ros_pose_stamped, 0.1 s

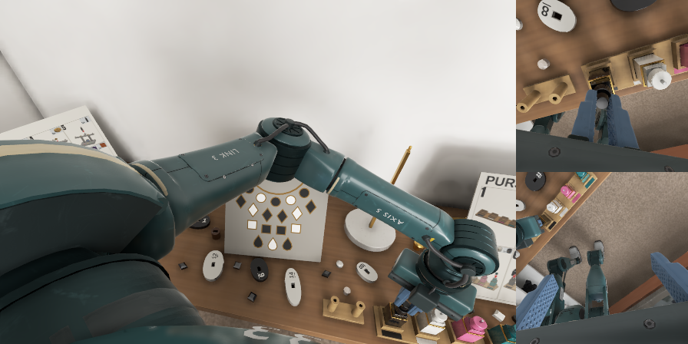R 372 -242 413, 0 0 -100, 0 -100 0, 110. L 427 -35 105, 0 0 -100, 1 -100 0, 14. Base. Head 42 42. Camera 90 56 623, 55 50 -67, 67 -74 0
right_pose: {position: {x: 0.3723, y: -0.2419, z: 0.4132}, orientation: {x: -1.000, y: 0.000, z: -0.001, w: 0.000}}
right_gripper: {position: 0.1100}
left_pose: {position: {x: 0.4271, y: -0.0354, z: 0.1047}, orientation: {x: -1.000, y: -0.004, z: -0.001, w: 0.002}}
left_gripper: {position: 0.0142}
base: {forward: 0.0000, left: 0.0000, turn_left: 0.000}
head: {pan: 0.733, tilt: 0.733}

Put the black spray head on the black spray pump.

right_pose: {position: {x: 0.3731, y: -0.2420, z: 0.4129}, orientation: {x: -1.000, y: 0.000, z: 0.000, w: 0.000}}
left_pose: {position: {x: 0.4272, y: -0.0340, z: 0.1047}, orientation: {x: -1.000, y: -0.005, z: 0.000, w: 0.003}}
left_gripper: {position: 0.0003}
base: {forward: 0.0002, left: -0.0002, turn_left: 0.000}
head: {pan: 0.732, tilt: 0.733}
